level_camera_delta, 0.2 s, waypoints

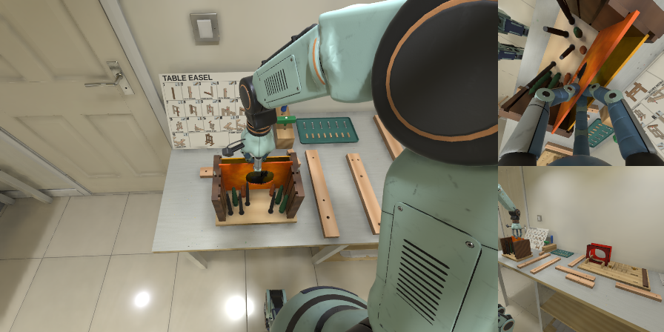R 21 535 356, -2 100 -3, -5 2 100, 0, tips 0 -10 146, 5 4 146, -5 4 146. Base. Camera 742, 0 84 55, 100 0 0

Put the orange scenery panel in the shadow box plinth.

R500505499500500500510t500517490i481488486m519488485 B500500500
